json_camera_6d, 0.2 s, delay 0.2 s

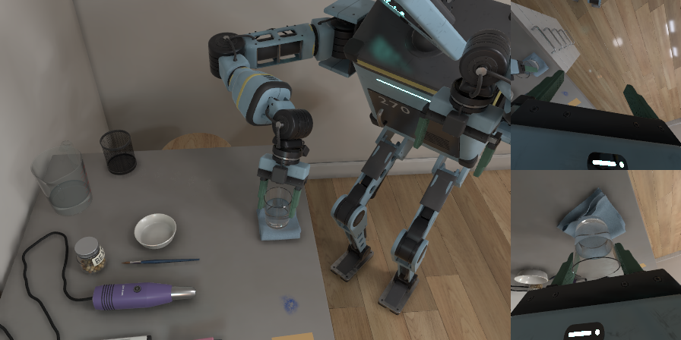R 51 91 1127, -16 94 32, 93 25 -27, 68. L 365 -29 891, 0 72 69, 75 46 -47, 110. Camera 917, 0 -72 -69
{"right": {"position": [0.051, 0.091, 1.127], "rotation": [0.328, -0.252, 0.910, 0.932, 0.247, -0.267], "gripper": 0.068}, "left": {"position": [0.365, -0.029, 0.891], "rotation": [0.658, -0.524, 0.541, 0.753, 0.456, -0.474], "gripper": 0.110}}

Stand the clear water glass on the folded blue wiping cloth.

{"right": {"position": [0.051, 0.095, 1.133], "rotation": [0.327, -0.252, 0.911, 0.932, 0.248, -0.266], "gripper": 0.064}, "left": {"position": [0.366, -0.029, 0.891], "rotation": [0.658, -0.524, 0.541, 0.753, 0.455, -0.474], "gripper": 0.110}}
